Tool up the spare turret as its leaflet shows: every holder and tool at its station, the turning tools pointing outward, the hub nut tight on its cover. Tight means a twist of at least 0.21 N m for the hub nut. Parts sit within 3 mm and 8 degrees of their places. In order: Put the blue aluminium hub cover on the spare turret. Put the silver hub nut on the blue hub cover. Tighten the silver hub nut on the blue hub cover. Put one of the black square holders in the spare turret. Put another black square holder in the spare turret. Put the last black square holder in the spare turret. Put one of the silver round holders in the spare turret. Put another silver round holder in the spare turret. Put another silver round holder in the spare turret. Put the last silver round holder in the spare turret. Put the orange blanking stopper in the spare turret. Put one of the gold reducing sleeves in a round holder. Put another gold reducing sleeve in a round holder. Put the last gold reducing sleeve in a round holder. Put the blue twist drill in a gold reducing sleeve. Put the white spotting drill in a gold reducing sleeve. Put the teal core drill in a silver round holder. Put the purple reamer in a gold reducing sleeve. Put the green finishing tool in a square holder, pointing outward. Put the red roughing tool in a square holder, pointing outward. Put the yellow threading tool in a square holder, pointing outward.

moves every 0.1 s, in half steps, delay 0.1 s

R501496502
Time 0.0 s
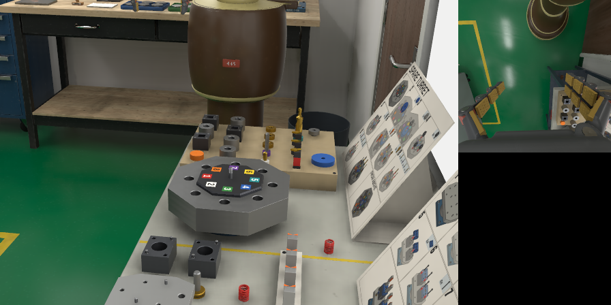C524 R453579674500600500599500488132e493439741

B500499501
B501496504
B501492508
B502488512
B502483517
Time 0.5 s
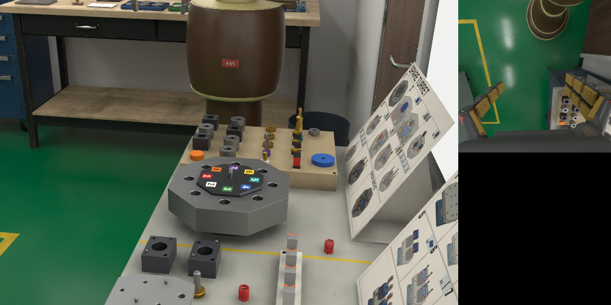C524 R453578673500600500599500490132e492439741

B503479521
B504475525
B505471529
B505467533
B506464536
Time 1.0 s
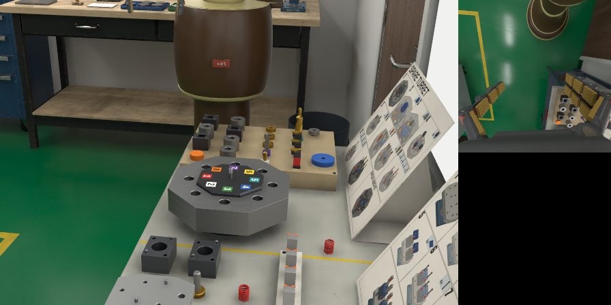C524 R450578667500600500600500499132e484439739

R498498504 B507460540
B507457543
B508453547
B509450550
B509447553
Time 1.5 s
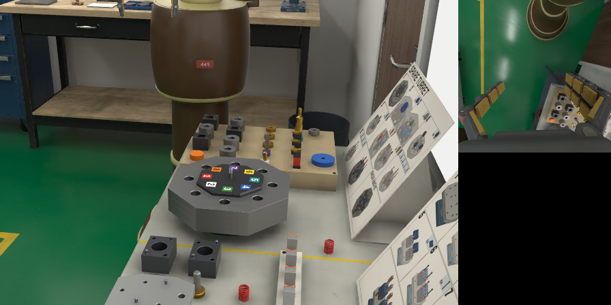C524 R447578656500600500599500515132e469439732

B510444556
B511442559
B512439561
B512437563
B512435566
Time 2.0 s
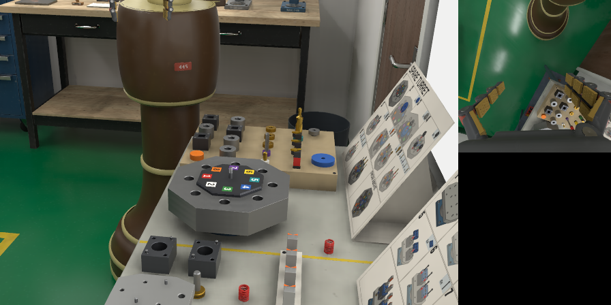C524 R444579641500600500593500536132e450439720

B513433568
B513431569
B514430570
B514429572
B514428573
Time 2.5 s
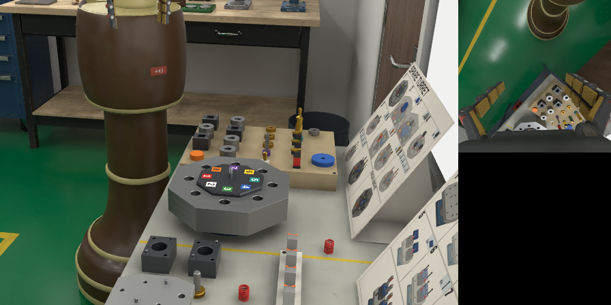C524 R446579620500600500580500560132e428439696

B515427574
B515426574
B515426574
B515427574
B514427574
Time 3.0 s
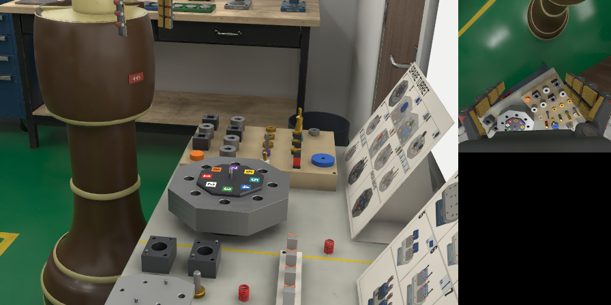C524 R453579603500600500562500578132e418439675

B514427574
B514428573
B514429572
B514430570
B514431569
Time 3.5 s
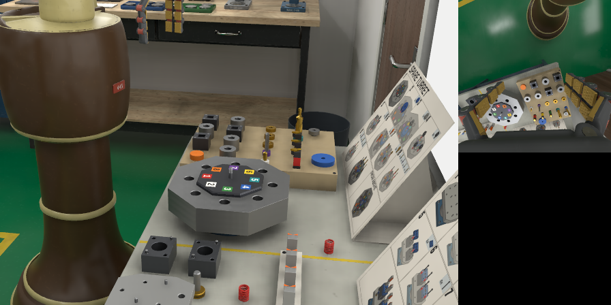C524 R465579588500600500539500592132e411439647

B513433568
B512435566
B512436563
B512439561
B511442559
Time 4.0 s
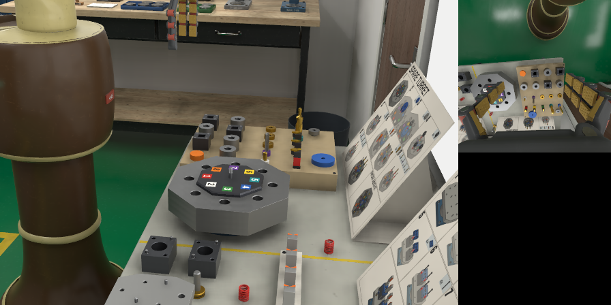C524 R478579577500600500515500599132e412439621

B510444556
B509446553
B509450550
B509453547
B508456544
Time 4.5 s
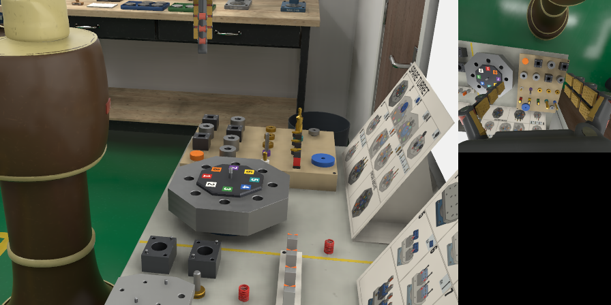C524 R492579570500600500495500600132e418439600

B507460541
B506464537
B505467533
B504471529
B504475525
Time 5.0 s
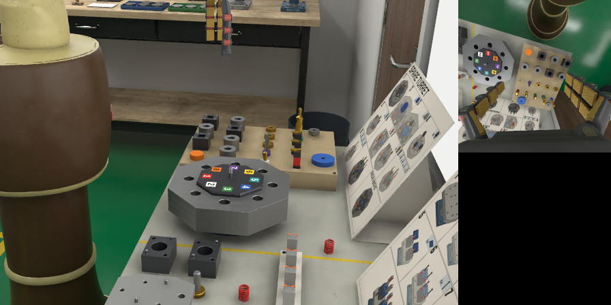C524 R502579568500600500481500598132e425439586

B503479521
B503483517
B502487513
B501492508
B500496504
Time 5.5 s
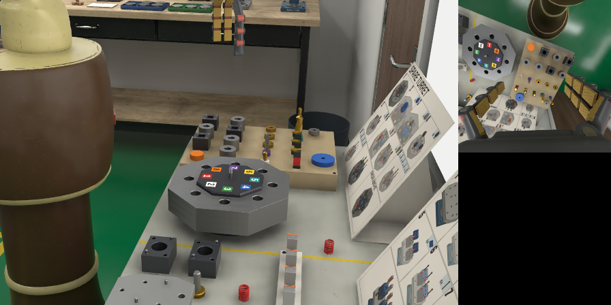C524 R506579567500600500475500597132e429439579

hold
hold
hold
R500496500500500500460
R502490499500500500460
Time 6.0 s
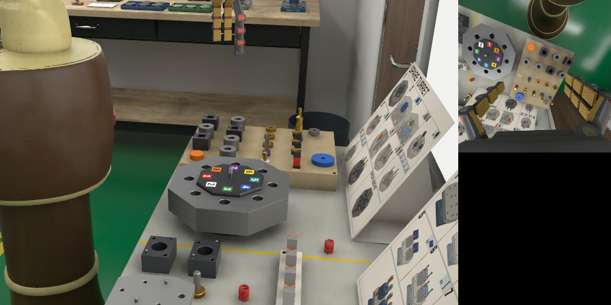C524 R506579567500600500474500597132e429439579

R506484498500500500460
R521486495
R539494492
R560510488500502500460
R575524484499502498460
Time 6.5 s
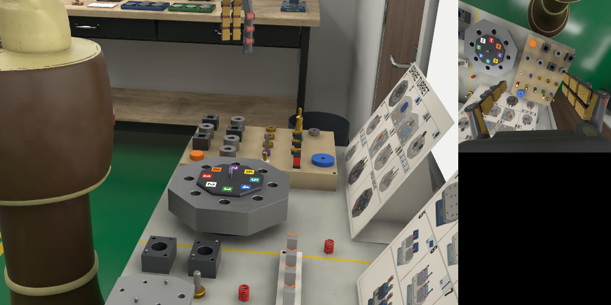C524 R513577566500600500474500597120e432440578

R581540483500502497460
R581552483500502497465
R581564483
R581574483499502498500
R581582483
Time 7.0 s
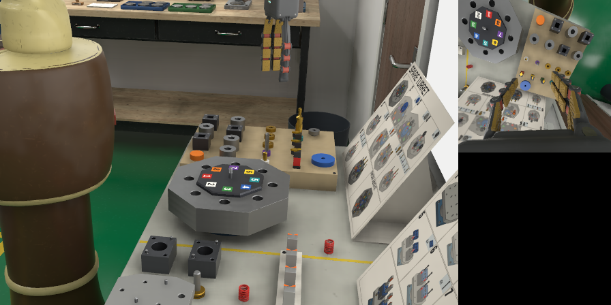C524 R536591561500600500476500597074e453452574

R582586484500502497500
R580588485500504497500
R575586484
R563582485
R549576490
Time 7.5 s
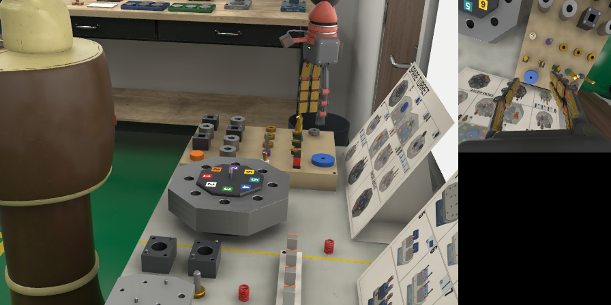C524 R559617556499600501479499598072e479480570

R528566495
R512552499
R502536499
R498522501
hold
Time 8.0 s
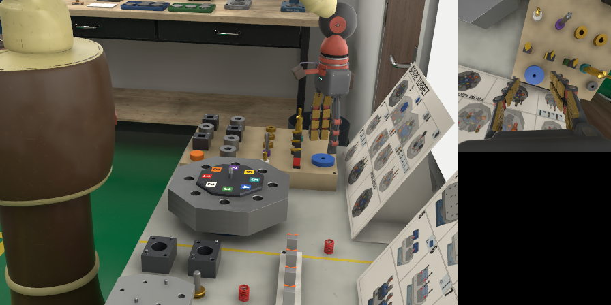C524 R564630555500600501479500598072e486491568

R497500502499502498500
hold
hold
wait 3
R496494501
R494492502
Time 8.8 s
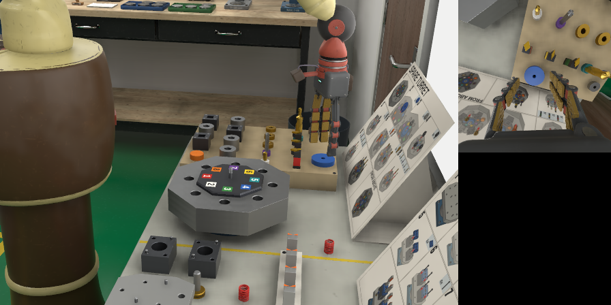C524 R564631555501600500479500598072e486491569

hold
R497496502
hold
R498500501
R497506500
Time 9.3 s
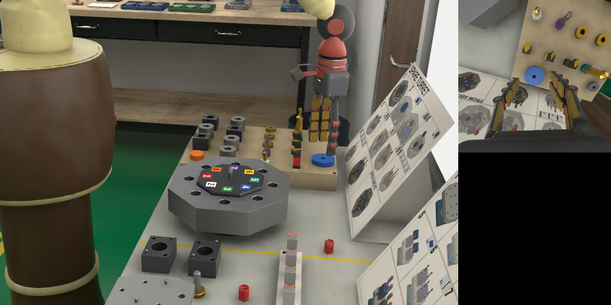C524 R563630555501600500479500598072e485491569

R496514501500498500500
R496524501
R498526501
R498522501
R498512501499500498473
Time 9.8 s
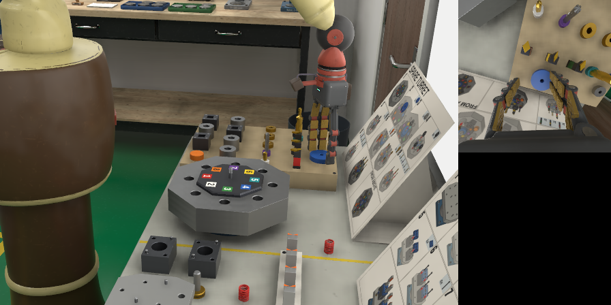C524 R563636555500600500479500598072e487494568

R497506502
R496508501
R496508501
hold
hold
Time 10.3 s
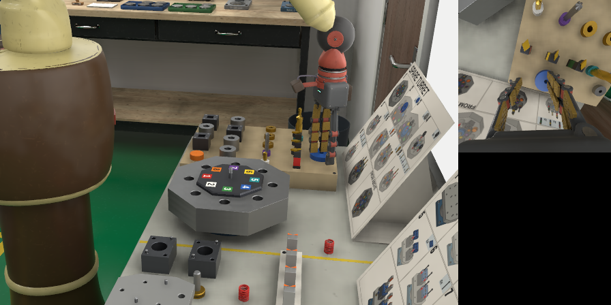C524 R564637555501600501479499598056e488496568

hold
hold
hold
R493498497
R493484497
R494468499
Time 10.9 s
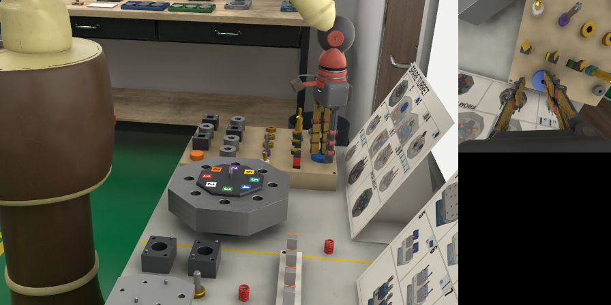C524 R564636555500600501479499598045e487496568

R495458503499500498527
R496468508
R496486515
R498498526
R501498533
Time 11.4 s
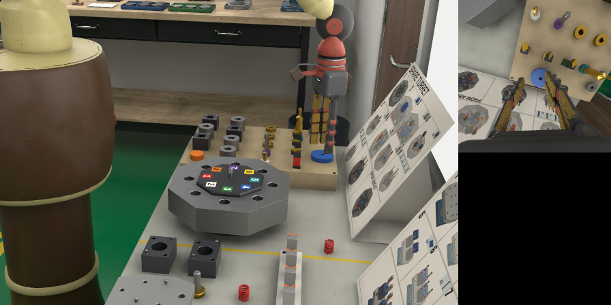C524 R563630557501600500479500598052e485490569

R500496527
R498494518
hold
R497496502
hold
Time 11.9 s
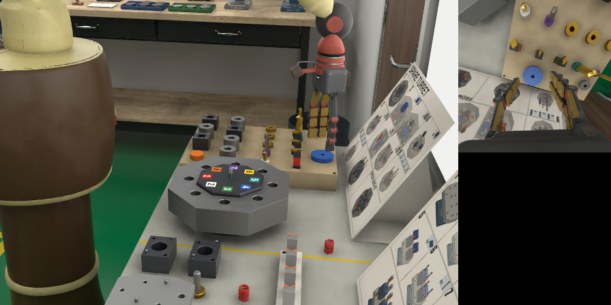C524 R564631562501600500479500598072e486490572

hold
R497504500
R498512497
R498522497
R499526498
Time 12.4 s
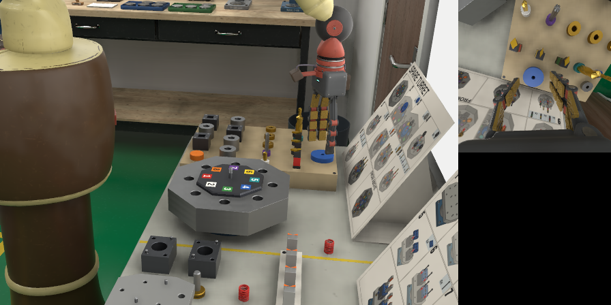C524 R564633561501600500479500598072e486491572

R497524500
R498514501499500498473
R498506501
hold
R496498501
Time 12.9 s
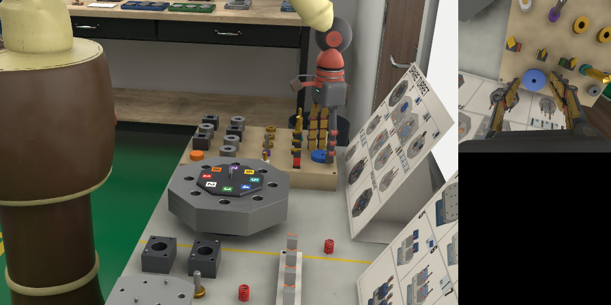C524 R564638561501600500479500598072e488496572

hold
hold
R498496501
hold
hold
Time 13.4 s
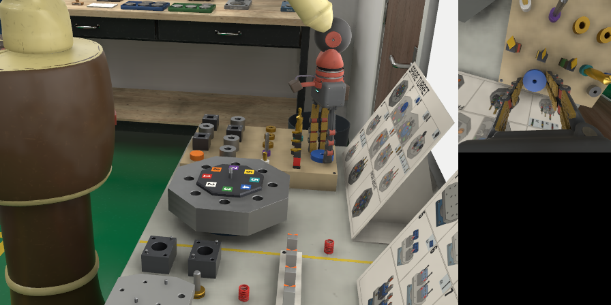C524 R564638561501600500479500598055e488496572

R497480502
R496462501
R493438497
R486424490
R467418474
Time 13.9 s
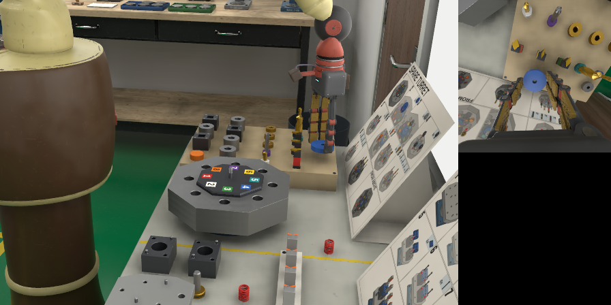C524 R563630560502600500479500598054e485491572

R447426456
R426450437
R410472421
R400490414
R399494412
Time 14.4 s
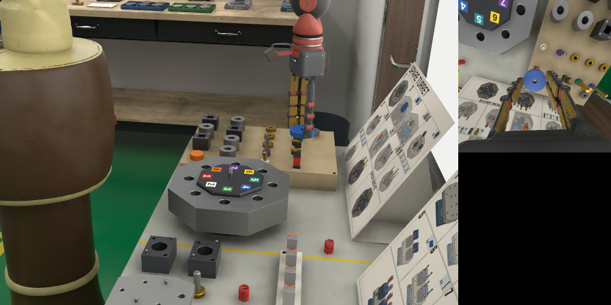C524 R546617545502600500479500598054e473474565

R398498413
R400496414
R401498415
R405498417
R419498430
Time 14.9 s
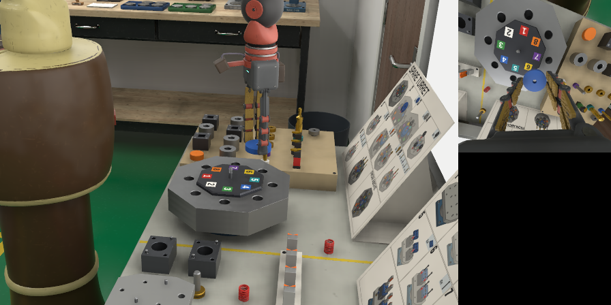C524 R519617521502600500479500598054e460467552

R438496446
R461500469
R480506485
R492508496
R497504500
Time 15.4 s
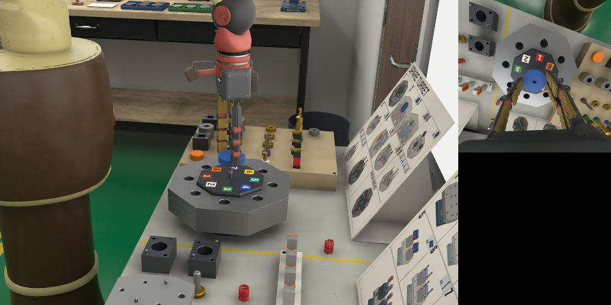C524 R508618510501600500479500598054e453465545

R498500501
hold
hold
hold
hold
hold
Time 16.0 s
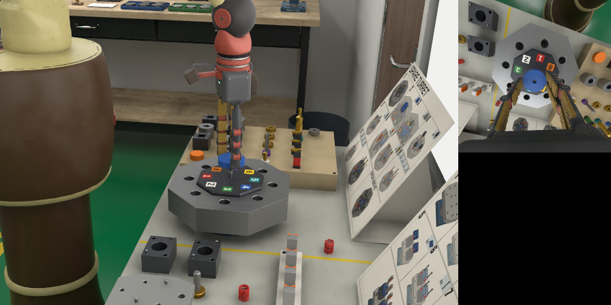C524 R508619510501600500479500598054e454466544

hold
R497502502
R496508501
R496514501
R498512501
R498508501
R498502501
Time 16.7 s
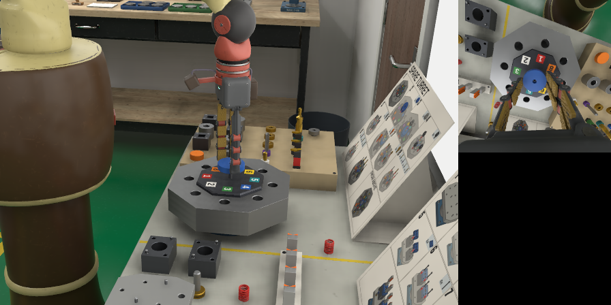C524 R508622510501600500479500598054e455468543

hold
hold
R497508502
R497518502
R498522501
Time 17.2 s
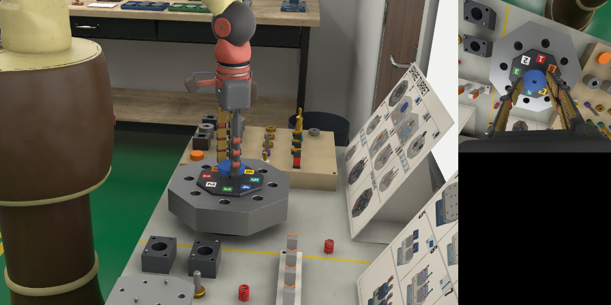C524 R508624510501600500479501598054e456469543

R498516501500500500510
R498506501500500500509
hold
hold
hold
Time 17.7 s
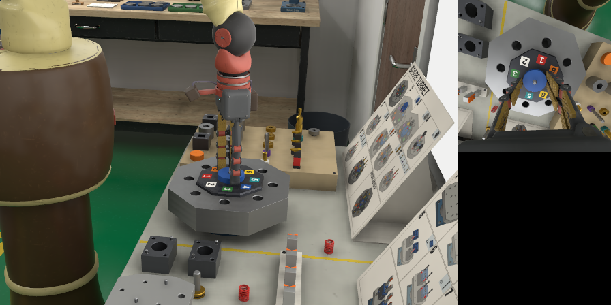C524 R508628510501600500479500598060e458472542

hold
R497494502
R497484502
R497470502
R500458507
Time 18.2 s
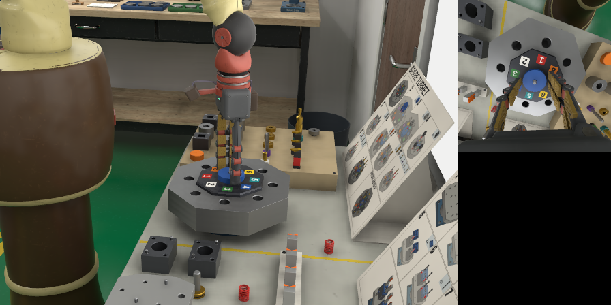C524 R508627510501600500479500598064e457471542

R505456514500502500482
R519470533
R533486555500502500500
R549494580500504500500
R559496598500506500500
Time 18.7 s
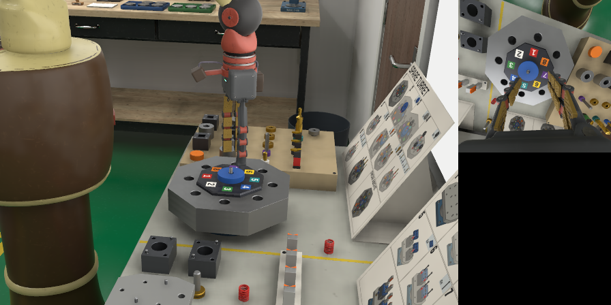C524 R512619517501600500480501598063e457466548

R564496609502506499500
R567496609502506499500
R566496608502506499500
R564496609502506499500
R567494609502506499500
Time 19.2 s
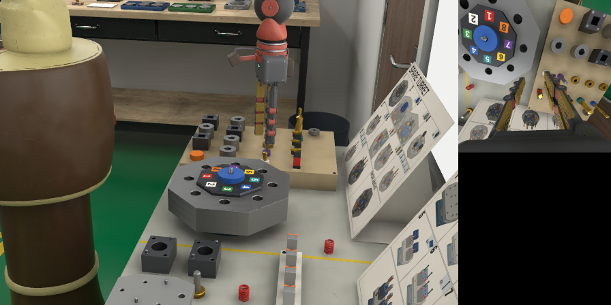C524 R530619545500600499486501599046e466468563

R568496611502506499500
R568496611502506499500
R567498609502506499500
R567496609500506497500
R565496606502506499500
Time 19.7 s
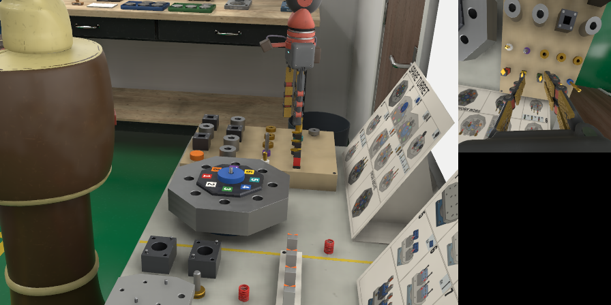C524 R549619574500600499491501600046e475475580

R557496595502506499500
R547500577
R532510553502502496500
R518524529503502498500
R505536511502502499500
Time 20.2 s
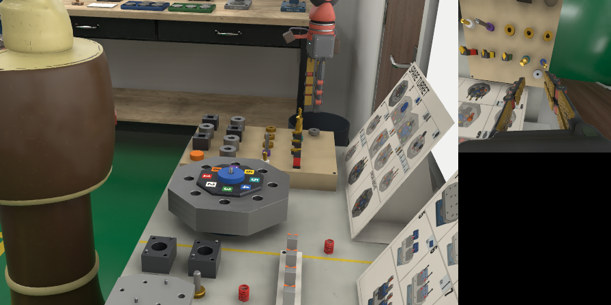C524 R563620597500600499496501600046e482483592

R500542500
R499536498
R497526500
R497510500
hold
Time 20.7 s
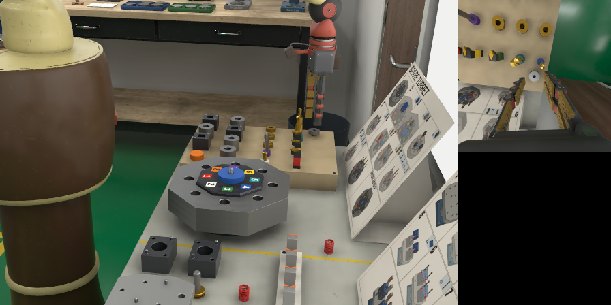C524 R564630599500600500496500600046e485490593

hold
R497498500
hold
hold
R499496498
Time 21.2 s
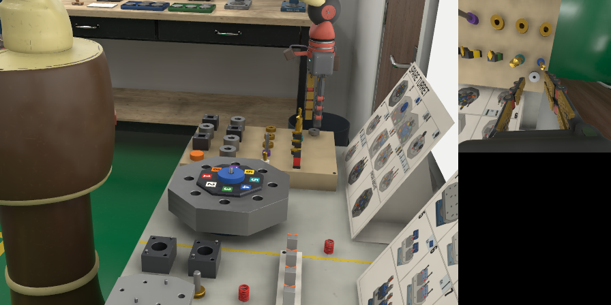C524 R564631599501600500496500600046e486490593

R499496498
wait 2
R497506500
R497514500
R497522500
R499524498
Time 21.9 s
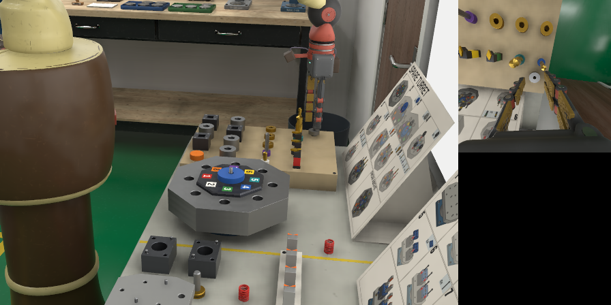C524 R564633598500600500496500600046e486492593

R499524498
R497518500500500500473
R497508500
hold
R497498500
